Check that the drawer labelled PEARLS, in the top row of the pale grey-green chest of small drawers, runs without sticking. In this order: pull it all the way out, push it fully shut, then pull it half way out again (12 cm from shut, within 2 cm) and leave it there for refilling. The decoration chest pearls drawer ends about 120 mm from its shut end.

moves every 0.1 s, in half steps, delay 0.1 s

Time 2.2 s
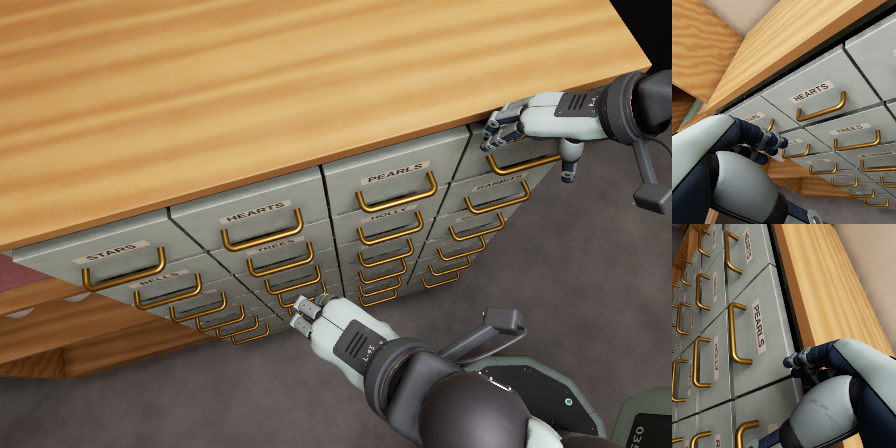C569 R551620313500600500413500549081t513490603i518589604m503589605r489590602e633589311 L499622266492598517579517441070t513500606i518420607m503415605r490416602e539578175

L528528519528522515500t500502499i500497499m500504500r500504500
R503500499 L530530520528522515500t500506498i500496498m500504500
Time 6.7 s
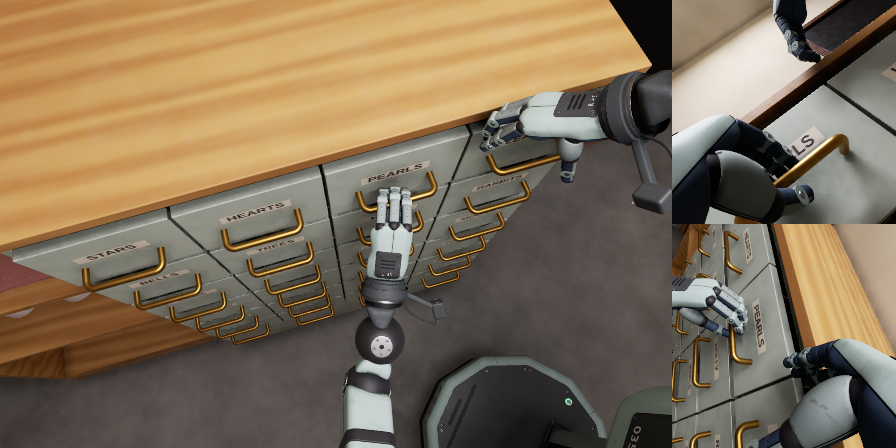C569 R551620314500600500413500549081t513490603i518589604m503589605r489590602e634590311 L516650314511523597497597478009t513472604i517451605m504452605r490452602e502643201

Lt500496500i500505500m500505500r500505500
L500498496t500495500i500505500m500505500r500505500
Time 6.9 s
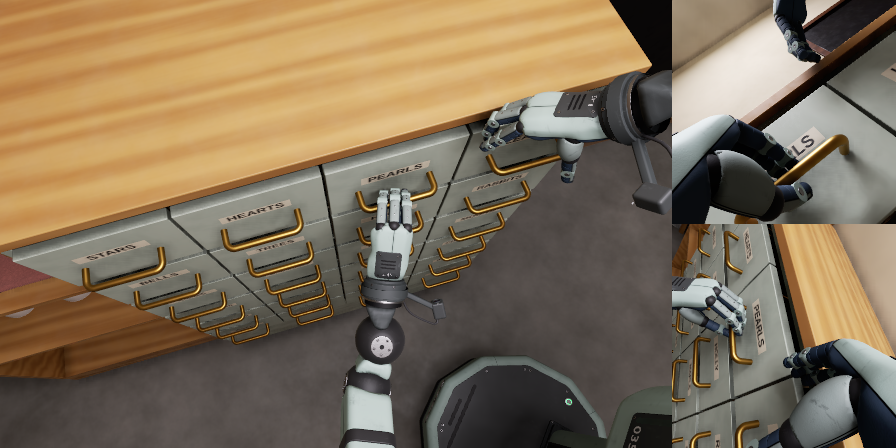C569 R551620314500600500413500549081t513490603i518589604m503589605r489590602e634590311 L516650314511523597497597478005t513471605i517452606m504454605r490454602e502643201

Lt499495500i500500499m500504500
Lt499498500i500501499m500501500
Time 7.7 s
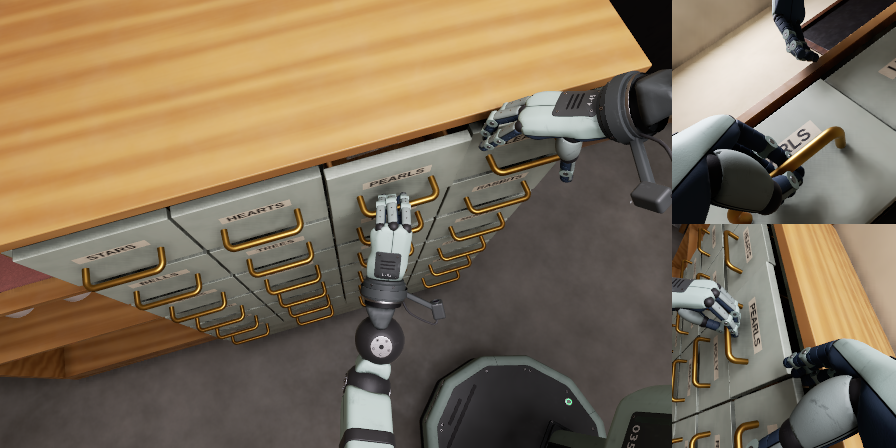C569 R551620314500600500413500549081t513490603i518589604m503589605r489590602e634590311 L516651312511523597497597477000t513460601i517456605m503464601r490461602e502643200

L514490441
L522488420t506470479m501505498
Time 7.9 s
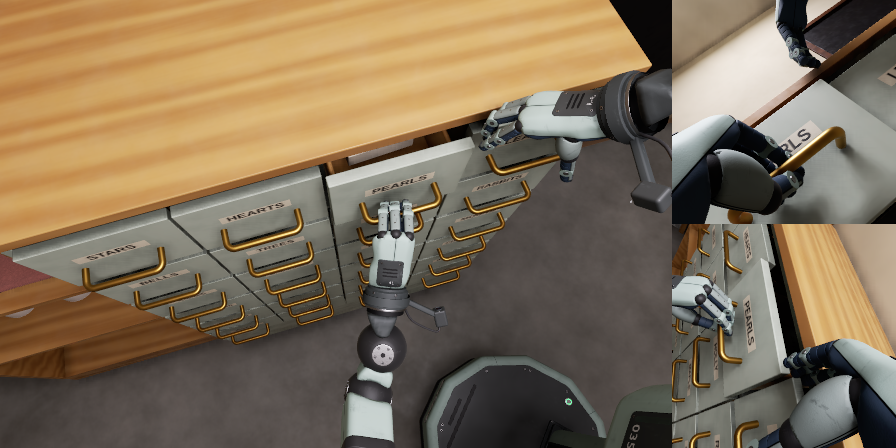C569 R551620314500600500413500549081t513490603i518589604m503589605r489590602e634590311 L518651306510523597497597477000t513461601i517456605m504464601r490462602e501642196

L528488403
L532492389
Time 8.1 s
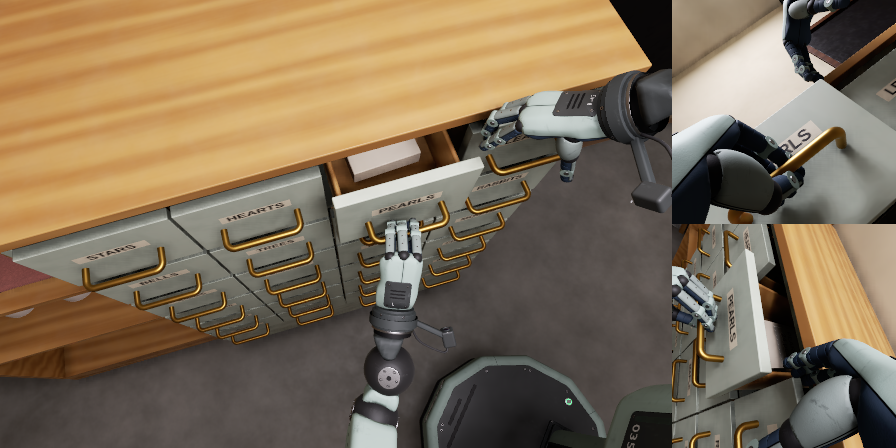C569 R551620314500600500413500549081t513490603i518589604m503589605r489590602e634590311 L520651298510523597498597477000t513461602i517457605m503464602r490462602e499640189

L533494382t506469478i498522488m501505497
L534494385
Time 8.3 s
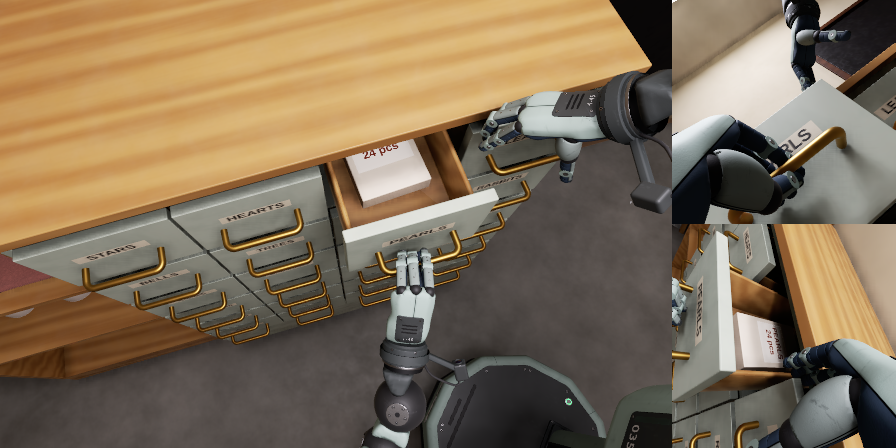C569 R551620314500600500413500549081t513490603i518589604m503589605r489590602e634590311 L523651286510523597498597478000t513461602i517457605m504465602r490462602e497639180

L535494388
L537496392e503506406
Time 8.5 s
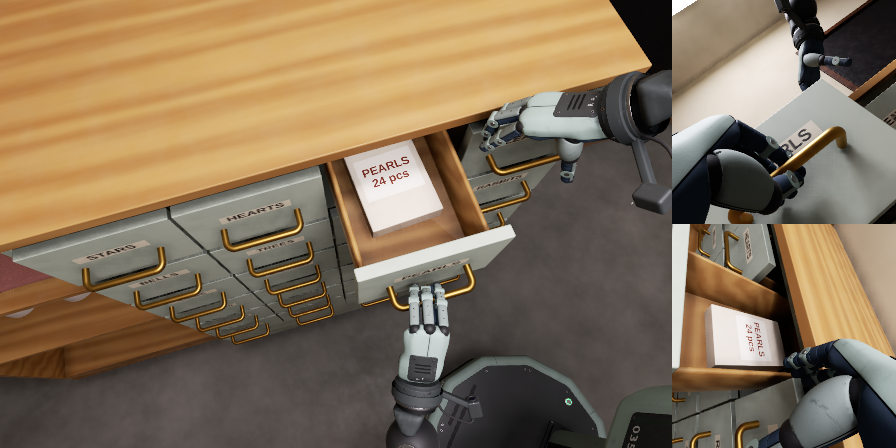C569 R551620314500600500413500549081t513490603i518589604m503589605r489590602e634590311 L526651275510522597498597478000t513461602i518457605m504465602r490462602e497638171

L535496402
L531496418
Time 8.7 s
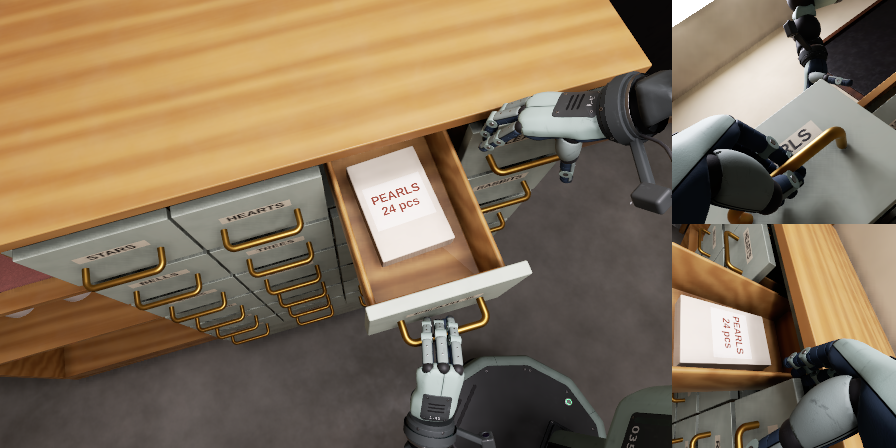C569 R551620313500600500413500549081t513490603i518589604m503589605r489590602e634590311 L529651264510522597498598478000t513461602i518457605m504465602r490462602e497640161

L524496440
L518498462
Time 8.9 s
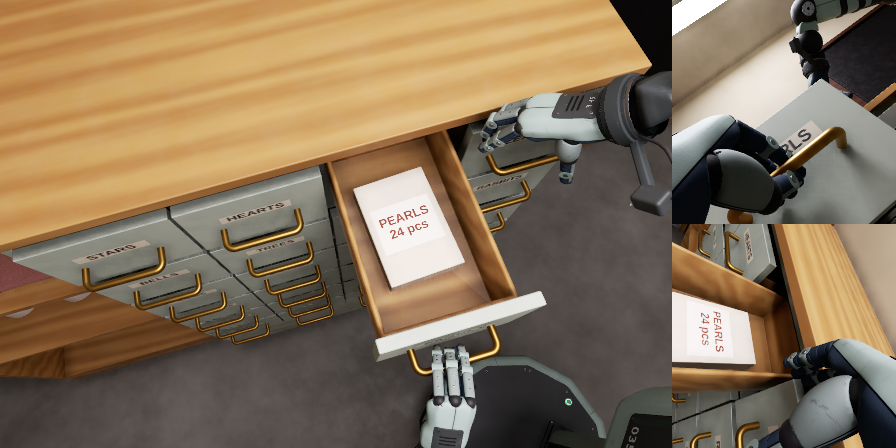C569 R551620313500600500413500549081t513490603i518589604m503589605r489590602e634590311 L531651257509522597498598478000t513461602i518457605m504465601r490462602e499640154

L515496479i497523487
hold
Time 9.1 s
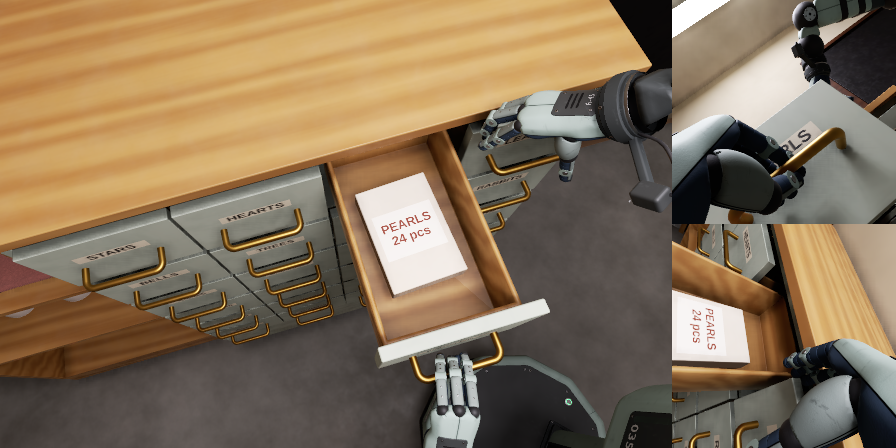C569 R550621315500600499413500549081t513490603i518589604m503589605r489590602e634590311 L531651257510522597498597478000t513461602i518456605m504465601r490462602e499640153

L514496480
L514496480
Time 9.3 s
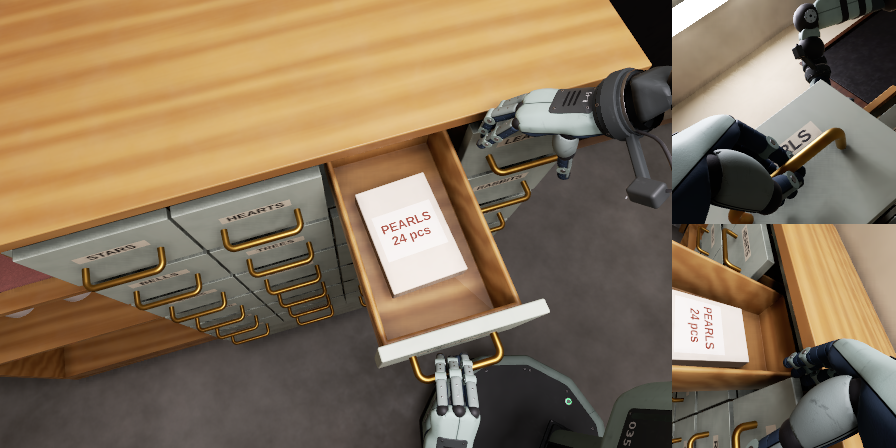C569 R550620314500600500413500549081t513490603i518589604m503589605r489590602e634590311 L531651257509522597498597478000t513461602i518456605m504465601r490462602e499640153

L513496482i497524486
R505496491 L510496499
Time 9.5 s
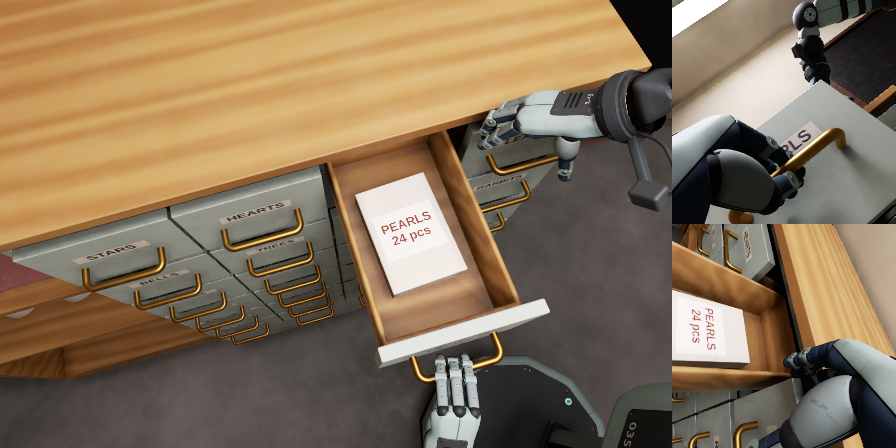C569 R550620314500600500413500549081t513490603i518589604m503589605r489590602e634590311 L531651257509522597498597478000t513461602i518456605m504465601r490462602e499640153

L503496523
L491498558i497523487
